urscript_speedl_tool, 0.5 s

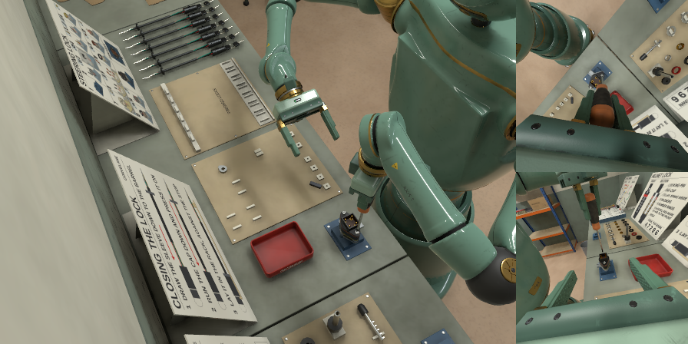R 92 923 715, 41 35 -84, -90 -1 -44, 95. L 185 882 537, 0 100 1, -54 1 -84, 29. Base. Camera 1919, -4 82 57, 100 5 0

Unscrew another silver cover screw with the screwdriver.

speedl(in_tool([0.000, 0.000, 0.000, 0.00, 0.00, 0.00]), a=5) # right
rq_move(34) # right
speedl(in_tool([0.000, -0.003, 0.015, -0.01, 0.01, 0.00]), a=5) # left
rq_move(255) # left
set_base([0.000, 0.000, 0.000])
